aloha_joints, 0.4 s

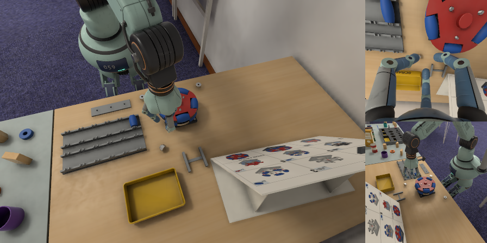R joints -23 31 77 -4 62 -49, 515 222 114, 0 0 -100, 28 96 0, 34, tips 0 -24 146, 23 13 147, -22 12 147. Torso joints 212. Base. Camera 791 215 572, -49 11 -86, 17 98 3
[-0.403, 0.545, 1.351, -0.078, 1.085, -0.852, 0.24, 0.000, -0.024, 0.146, 0.023, 0.013, 0.147, -0.022, 0.012, 0.147, 0.212, 0.000, 0.000, 0.000]

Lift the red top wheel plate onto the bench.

[-0.513, 0.440, 1.526, -0.096, 1.030, 0.083, 0.24, 0.000, -0.024, 0.146, 0.023, 0.013, 0.147, -0.022, 0.013, 0.147, 0.212, 0.000, 0.000, 0.000]
